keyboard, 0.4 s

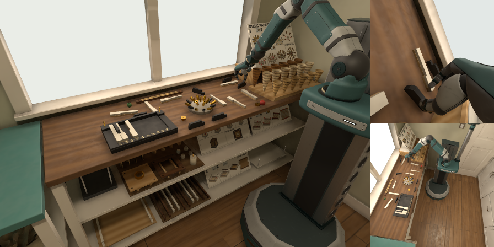R 365 514 1350, 24 94 24, -71 0 70, 18, tips 16 24 124, 15 69 125, 6 43 74. Base. Camera 574, 0 54 84, 100 0 0

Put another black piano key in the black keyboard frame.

> f10 x1
